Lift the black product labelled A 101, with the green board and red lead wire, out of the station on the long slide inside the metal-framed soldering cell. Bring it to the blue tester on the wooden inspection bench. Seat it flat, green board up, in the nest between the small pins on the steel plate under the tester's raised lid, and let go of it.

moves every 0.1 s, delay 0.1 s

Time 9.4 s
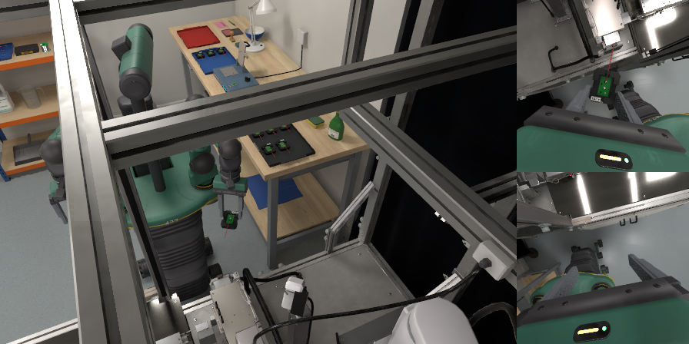C543 R360739457500600500411500455110e344700528 L475762481498598479401500511054e437701564

B449514573
B447514576
B446515577
B446515577
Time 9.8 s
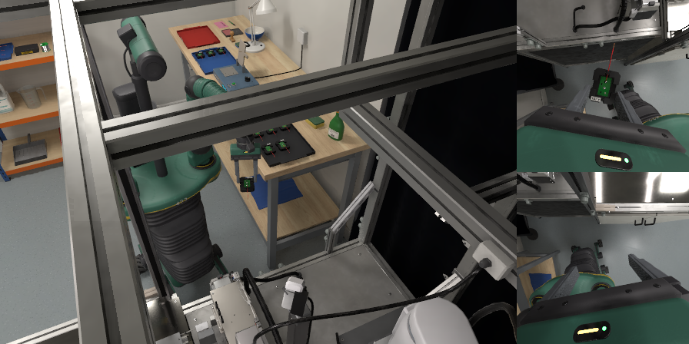C543 R379739479500600500423500436110e347700543 L485762528502598479401500488054e430701599

B448514574
B452513569
B456513562
B462511555
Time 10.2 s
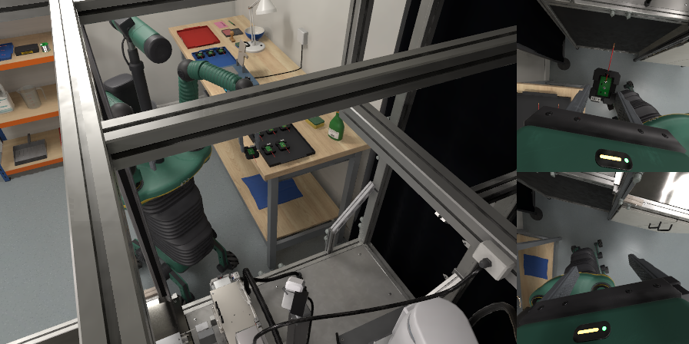C543 R391739502500600500439499421110e347700558 L485762573507598480406500467054e416701630

B468509546
B476508535
B484506524
B492503512
